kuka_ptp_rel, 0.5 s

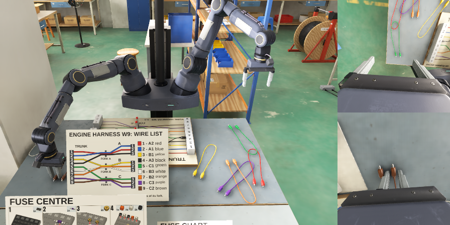R joints 34 74 21 35 -41 67 -11, 608 -479 16, 0 0 -100, -7 -100 0, 23. L joints 28 2 -7 94 -17 72 -31, 329 477 336, 0 0 -100, 0 -100 0, 110. Torso joints 589. Base. Camera 1473 27 878, -85 1 -52, 2 100 0

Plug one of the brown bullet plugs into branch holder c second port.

R: PTP_REL {A1 -0.11, A2 -0.75, A3 -0.01, A4 0.56, A5 0.13, A6 0.35, A7 0.19}
R: GRIP(0.5)
